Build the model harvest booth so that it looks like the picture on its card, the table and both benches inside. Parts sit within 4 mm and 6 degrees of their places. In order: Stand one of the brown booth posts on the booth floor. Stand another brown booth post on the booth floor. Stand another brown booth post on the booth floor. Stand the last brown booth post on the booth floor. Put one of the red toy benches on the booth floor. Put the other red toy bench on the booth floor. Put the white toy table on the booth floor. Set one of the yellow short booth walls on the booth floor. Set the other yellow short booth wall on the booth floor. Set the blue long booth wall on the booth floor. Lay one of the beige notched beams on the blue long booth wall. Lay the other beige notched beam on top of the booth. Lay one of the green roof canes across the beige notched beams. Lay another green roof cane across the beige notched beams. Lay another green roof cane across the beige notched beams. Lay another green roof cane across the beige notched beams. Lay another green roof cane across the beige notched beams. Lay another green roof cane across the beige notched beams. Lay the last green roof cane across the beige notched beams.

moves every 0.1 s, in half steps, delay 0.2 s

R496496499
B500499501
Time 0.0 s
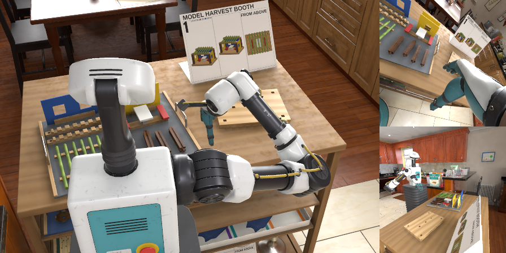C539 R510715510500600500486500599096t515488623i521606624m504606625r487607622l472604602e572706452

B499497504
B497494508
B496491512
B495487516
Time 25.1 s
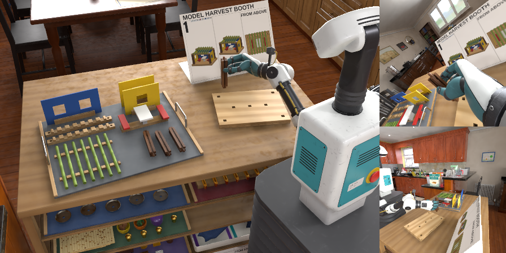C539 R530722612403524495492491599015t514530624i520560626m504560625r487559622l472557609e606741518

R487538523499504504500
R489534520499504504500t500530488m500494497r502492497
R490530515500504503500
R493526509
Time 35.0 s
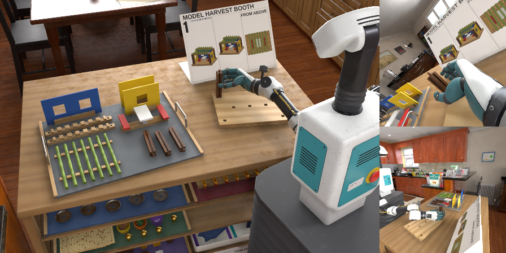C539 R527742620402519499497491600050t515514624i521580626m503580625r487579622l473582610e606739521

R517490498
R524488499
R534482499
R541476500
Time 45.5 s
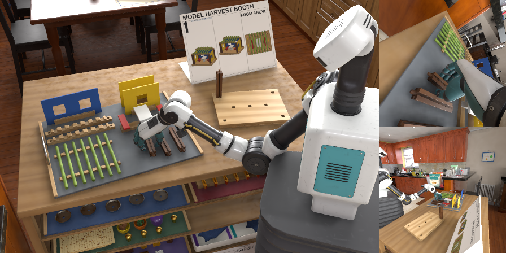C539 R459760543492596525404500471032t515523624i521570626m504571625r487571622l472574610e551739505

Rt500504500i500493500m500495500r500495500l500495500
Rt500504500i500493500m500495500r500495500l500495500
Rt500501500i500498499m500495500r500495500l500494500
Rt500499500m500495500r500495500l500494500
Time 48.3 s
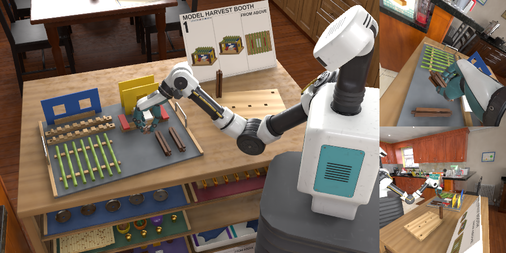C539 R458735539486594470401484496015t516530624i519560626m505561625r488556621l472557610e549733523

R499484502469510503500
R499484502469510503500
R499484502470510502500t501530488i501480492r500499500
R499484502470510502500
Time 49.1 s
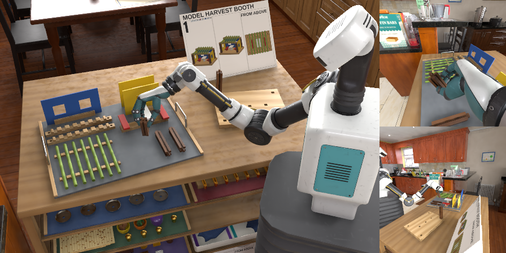C539 R456729539475573436403483518015t515530624i523559626m505561625r487558622l472557610e557733534

R500484500469512503500
R498484499469512503500
R498484499469510503500
R498484499470510502500
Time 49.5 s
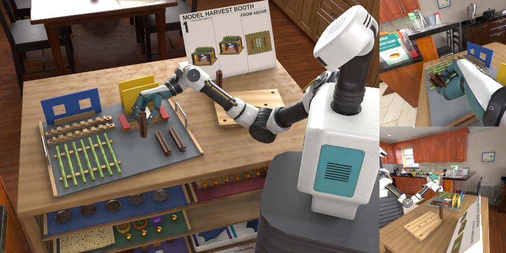C539 R456725539467554422406487531015t515530624i523559626m505561625r488558622l472557610e562734537

R498484499470510502500
R500484497471510505500
R500488497473510504500
R501488496478508502500
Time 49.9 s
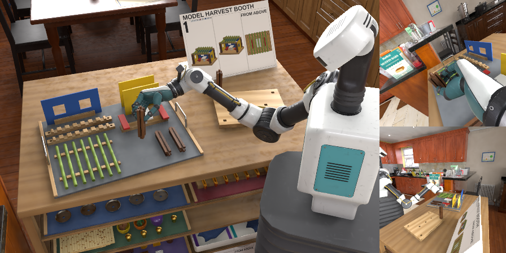C539 R455722539461537416408492539015t515530624i523559626m505561625r488558622l472557610e566735538

R501490496483506502500
R500492497489504501500
hold
Rt503529489r500495498
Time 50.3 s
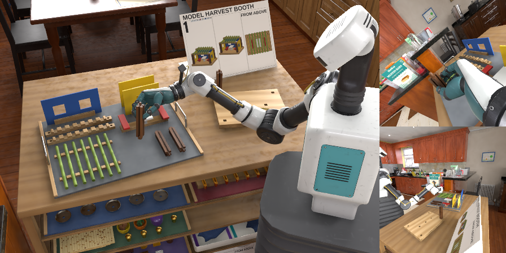C539 R454720539457525414410496544015t515530624i523559626m505561625r488558622l472557610e568736537

hold
hold
B500500498
Ri497480491 B500500491
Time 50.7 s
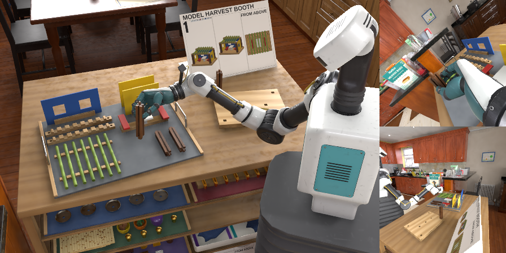C539 R454720539456525414410496544015t515530624i523559626m505561625r487557622l472557610e568736537

B500500482
R502494497 B500500472
B500500462
B500500453
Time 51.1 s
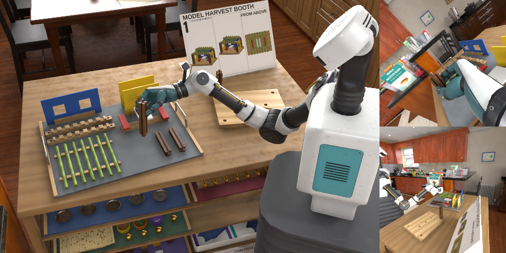C539 R459720545452525416413496549015t515530624i521559626m505561625r487556622l472557610e572736538

B500500446
B500500439
B500500432
B500500427
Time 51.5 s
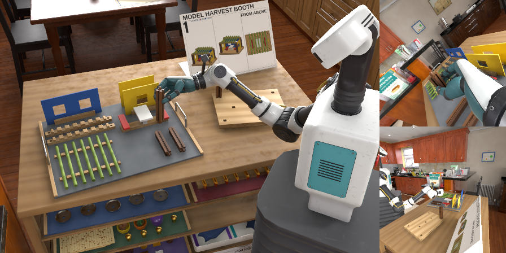C539 R476720565439525425422496562015t515530624i521559626m505561625r487556622l472557610e587736540

B500500424
B500500422
B500500420
B500500420
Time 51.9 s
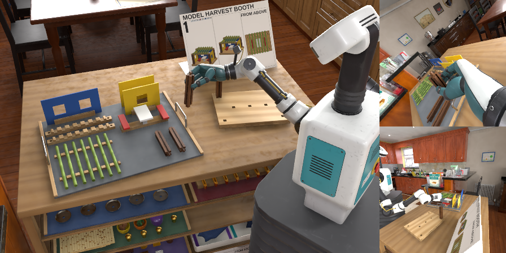C539 R505720588423525441438496578015t515530624i521559626m505561625r487556622l472557610e607736538

B500500422
B500500424
B500500429
B500500434
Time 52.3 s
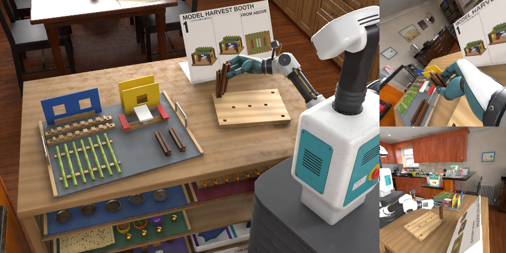C539 R540720603412525461458496591015t515530624i521559626m505561625r487556622l472557610e627736531

B500500440
Rt501529489i499479491 B500500446
B500500454
B500500464
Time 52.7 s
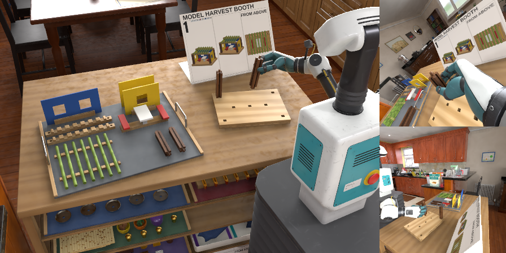C539 R572720610405525479478496597015t515530624i519559626m505561625r487556621l472557610e641736522

B500500473
B500500483
hold
hold
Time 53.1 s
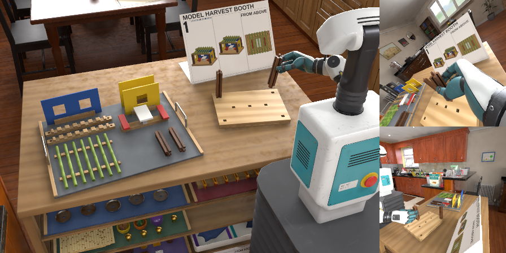C539 R583720611404525486485496599015t515530624i518559626m505560625r487555621l472557610e647736517

hold
hold
hold
R500498500501502498500
R499500504502502497500
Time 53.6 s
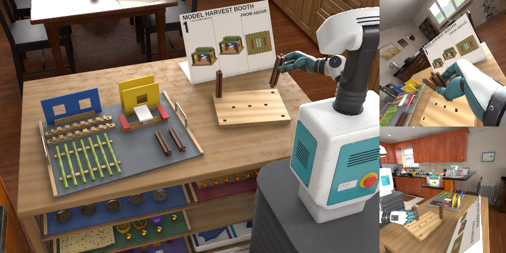C539 R583720611404525486485496599015t515530624i518559626m505560625r487555621l472557610e647736517

R500506510504504495500
R500510516503506493500
R502516522506508489500
R503518528508510486500
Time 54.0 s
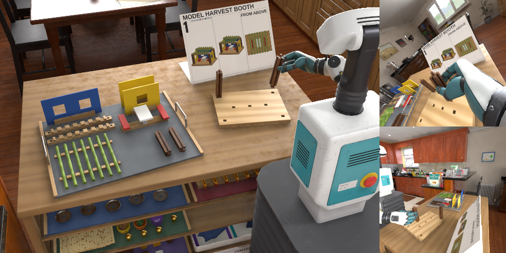C539 R583723614405530490488494599015t515530624i518559626m505560625r487555621l472557610e645736518

R502522530508512486500
R501524531507512488500t500529489i502478491r501498499
R500524526507510488500
R498524519506508489500
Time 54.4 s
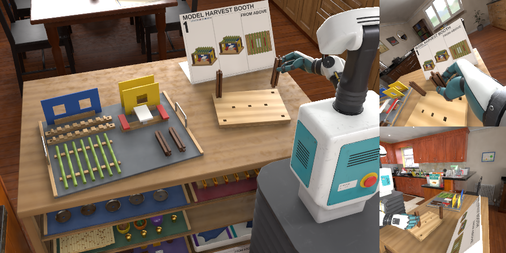C539 R584729622408539500495489599015t514529624i519559626m505560625r488556621l472557610e641736520

R500522513503506493500
R501518506i500480492r500498499
R499512502501502498500
R500510500
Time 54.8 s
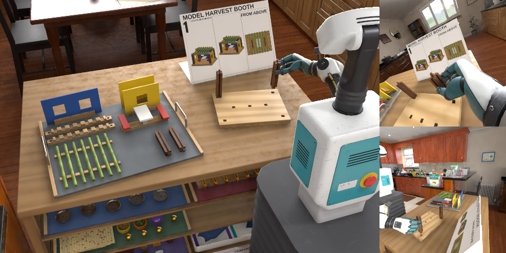C539 R584734624410543503498488599015t514529624i521558626m505560625r488557622l472557610e638736520

R498506499t502530489i496484493
R497502498
R497500498t504530488m499491496
Ri499482491
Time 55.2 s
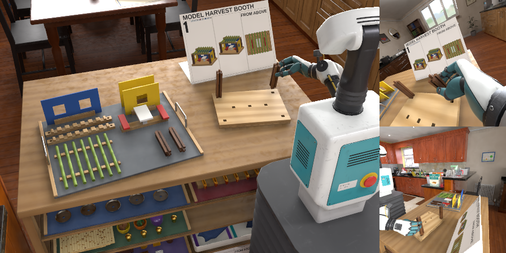C539 R584736625410543504498487599015t513529624i520558626m505561625r487558622l472557610e637736520

R500496497
hold
hold
hold
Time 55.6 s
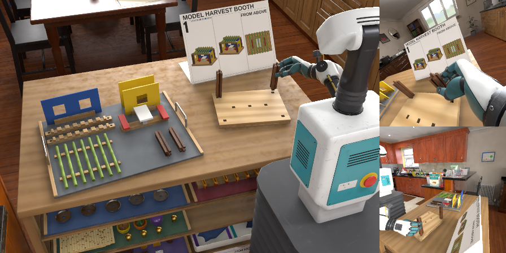C539 R584736625410543504498487599015t514529624i521558625m503561625r488558622l472557610e638736520

hold
R500496497497502500500
R500498497493504502500
R497500498493504502500
R497502498493506502500
R498500499493506502500t505529489i499481492m501492497
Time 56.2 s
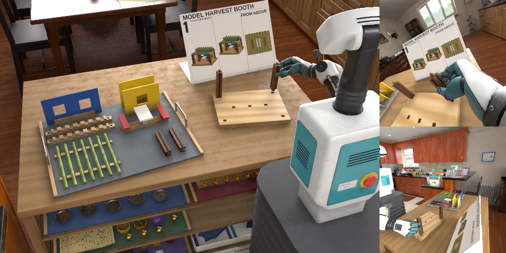C539 R584736625409542504501491600015t514529624i521558625m503561625r488558622l472557610e637736519

R500500497493504502500
R497498498496502502500
hold
hold
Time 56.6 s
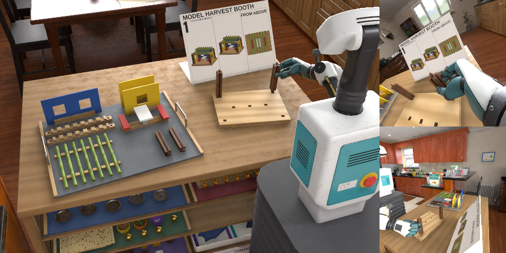C539 R584737625409541505504496600015t515529624i522558625m504561625r488557622l472557610e636737519

hold
R500496497
R502498497
R502500497
R502502497
R500504497
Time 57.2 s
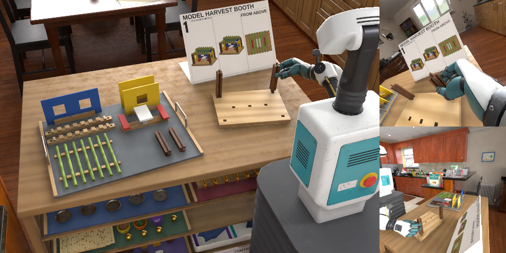C539 R585738625409541506504496600015t515529624i522558625m504561625r488557622l472557610e637737519

R500506497
R498506496
R500504497
R498504499
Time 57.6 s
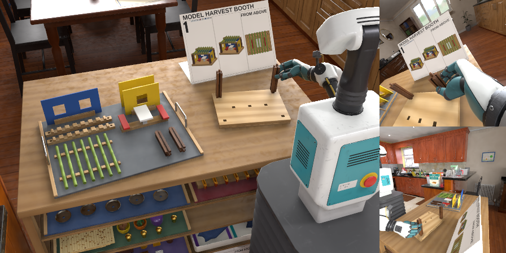C539 R585739625409541505504496600015t515529624i522558625m504561625r488557621l472557610e637737518

R498506499
R498506499
R500506497
R498504496
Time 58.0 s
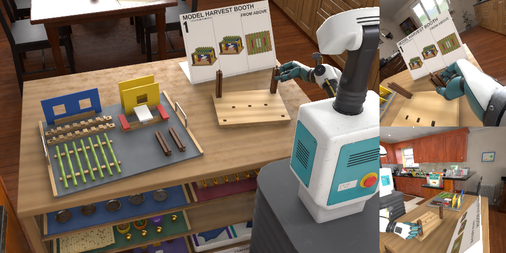C539 R585741625409541505504496600015t515529624i522558625m504561625r488557621l472557610e637737518

R498506496498500499500
R500496497
R500496497500500500500
hold
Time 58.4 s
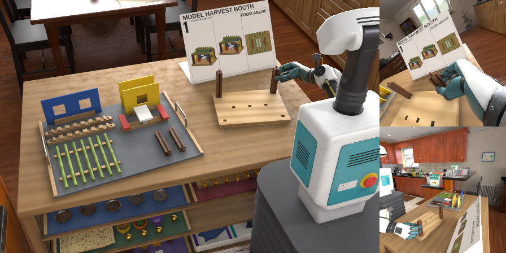C539 R585741625409541505504496600015t516529624i523558625m504561625r488557621l472557610e637737518

hold
hold
Ri497480491
R498496499498500499500t501517495i498489496m500495498r500499500
Rt500502500i501499500m500499500r500499500
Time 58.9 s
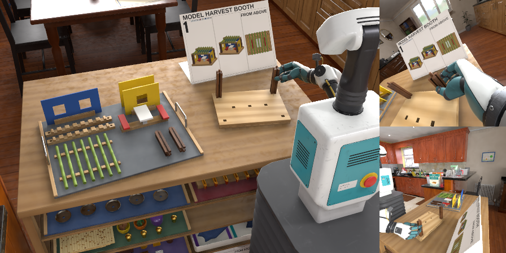C539 R585741625409541506504495600015t516529624i522558625m504561625r488557621l472557610e637737518

Rt501498500i501502500m500502500r500502500l500502500
Rt501496500i501504500m500504500r500504500l500505500
Rt500493499i500511499m500509499r500509500l499512500
R498496496t499483499i500520499m500515500r500521500l500522500
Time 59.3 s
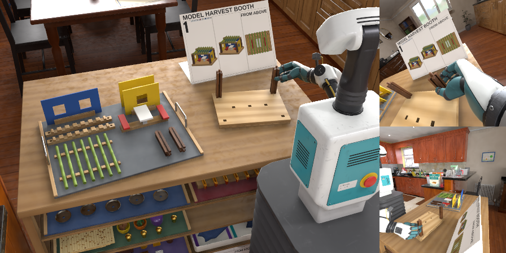C539 R585742625409541505504496600021t516526625i522561626m504563625r488558621l472559610e637737518

Rt499488500i499517500m500514501
Rt499494500i499509500m500509500l501512499
Rr500504500
Rm500501500
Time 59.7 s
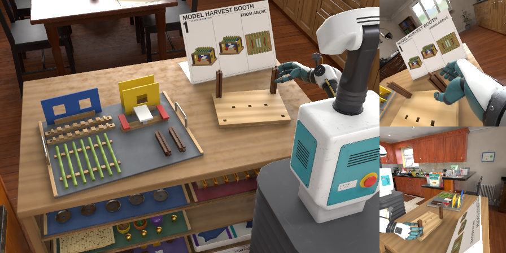C539 R585742625409541505504496600051t515513624i522580625m504579625r487579622l472581609e637737518

Rt500501500
hold
Ri499500500
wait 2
R502494497
R507490498
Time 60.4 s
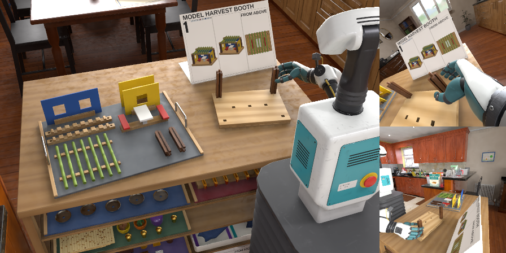C539 R585741625409541505504496600050t515514624i521580625m504580625r487580622l472581609e637737518

R515488497
R524484496
R530478491
R537472486
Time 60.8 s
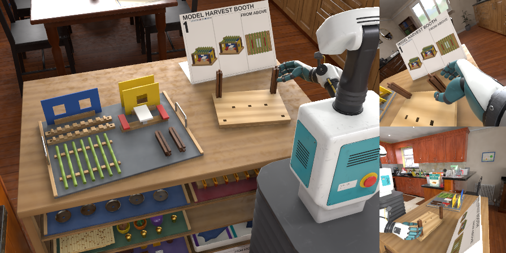C539 R588740625409541505504496600050t515514624i521580625m504579625r487580622l472581609e640737518

R540466478501500498500
R538464474502498497500
R532466472505494494500
R521472473506490489500t500501500m500499500
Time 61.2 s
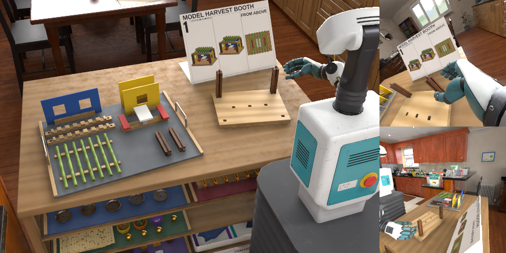C539 R597734621409542506504495600050t515514624i521580625m504579625r487580622l472581609e649736516

R509478476508486483500i500499500
R499486479511484480500i501500500r500498500l500498500
R492492481512482479500t500507500i500497500m500498500
R488494483512480476500t500504500i500496500m500496500r500496500l500497500
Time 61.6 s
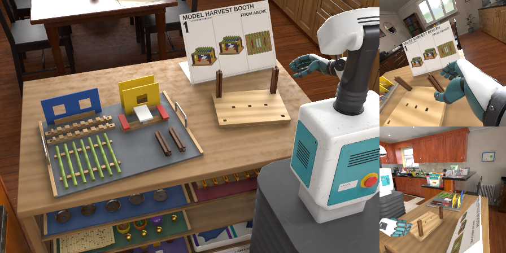C539 R600730616414552500494490599049t515515624i521579625m504579625r487579622l472581609e654735516

R485496483513480474500t501508499i500495499m500497499
R485498483514480473500t500502500i500496500m500496500r500496500l500496500
R484498482514480473500t500507499i500497500m500498500
R485498480513478474500t500499501m500498501r500498500
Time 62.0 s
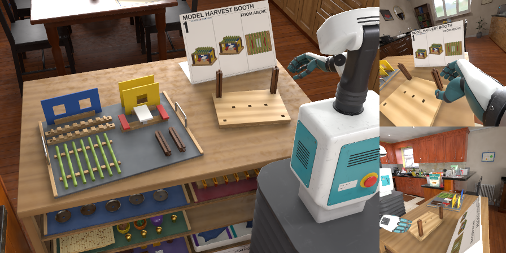C539 R598731613426567494477483596038t515522624i521574625m504575625r487575622l472578609e652734518

R485498480513478474500t500505500i500497500m500498500
R487496482514480476500t500498501i500501501m500499500
R485498480514480476500t500498500i500500501
R485500480513480474500
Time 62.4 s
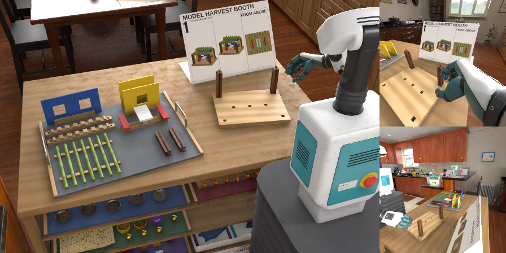C539 R595732609443582491457480588034t515524624i521573626m504572625r488573622l472575609e647733521

R483500479513480474500i500499500
R483500479514480473500
R483500479513480474500
R485500480513480474500
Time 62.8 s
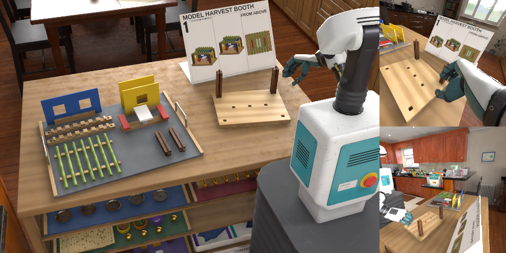C539 R593733605461592493441481579036t515521624i521572626m504572625r488573622l472575609e639734522

R485500480513480474500
R485500480513480474500
R485500480513480474500
R483500479513480474500
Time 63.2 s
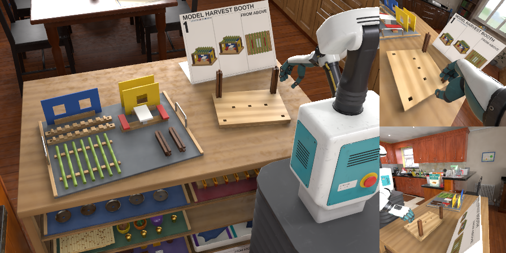C539 R591734602477597497429486569036t515521624i521572626m504572625r488573622l472575609e630734523

R485500480513480474500
R485500480514480476500
R488500483512484479500
R491500485508488483500
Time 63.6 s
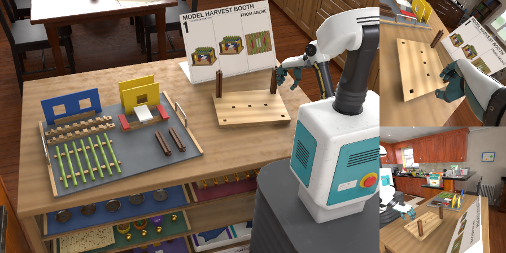C539 R589735598496600505418494556036t515521624i521572626m504572625r488573622l472575609e619734522

R493500489504490488500
R493500492503494493500
hold
hold
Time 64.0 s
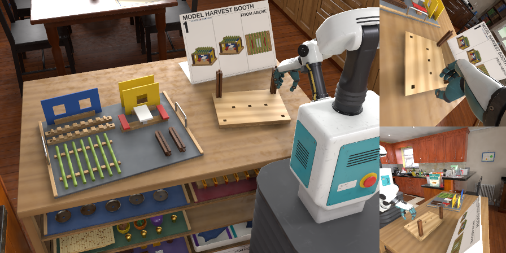C539 R588735597504599509413499550036t515521624i521572626m504572625r488573622l472575609e613734520

hold
B500500502
B500500509
B500500520
B500500530
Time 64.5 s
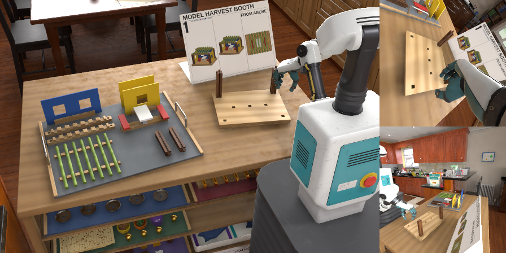C539 R586735597505599509413499549036t515521624i521572626m504572625r488573622l472575609e612734520

B500500539
B500500548
B500500556
B500500564
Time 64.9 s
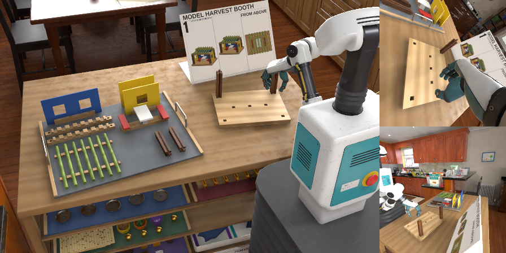C539 R572736596504599510409499541036t515521624i521572626m504572625r488573622l472575609e604734523

B500500569
B500500573
B500500576
B500500579
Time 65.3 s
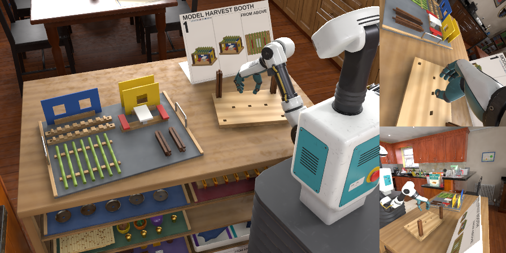C539 R540736588501599510402499519036t515521624i521572626m504572625r488573622l472575609e589734524

B500500579
B500500579
B500500577
B500500573
